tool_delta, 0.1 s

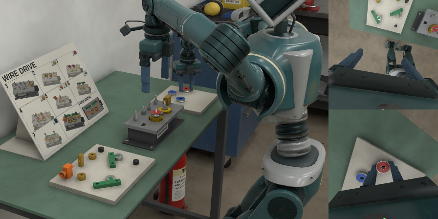R 113 776 1945, 0 100 0, 96 0 29, 36. L -11 471 1228, 0 100 0, 42 0 91, 110. Base. Camera 791, 1 41 91, 100 -3 0

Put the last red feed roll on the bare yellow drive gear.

R500500496500500500464 B500500500
